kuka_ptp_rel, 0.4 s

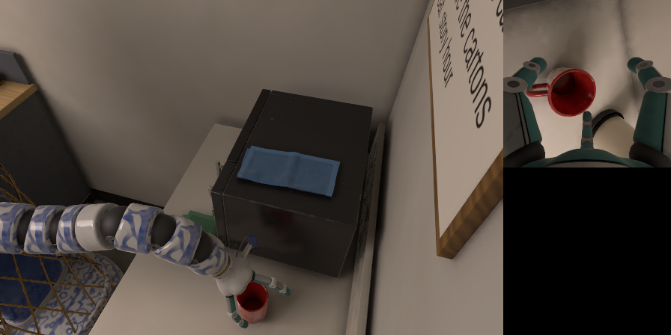R joints 5 17 -13 14 -16 -25 60, 994 -25 101, 55 10 -83, 55 -79 27, 130, tips 0 -73 147, 63 36 147, -63 37 147. Torso joints 742. Camera 1097 -371 946, -22 65 -73, 95 30 -1

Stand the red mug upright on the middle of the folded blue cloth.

PTP_REL {A1 -0.02, A2 -0.03, A3 0.15, A4 -0.29, A5 0.15, A6 0.41, A7 0.18}
GRIP(129.9)
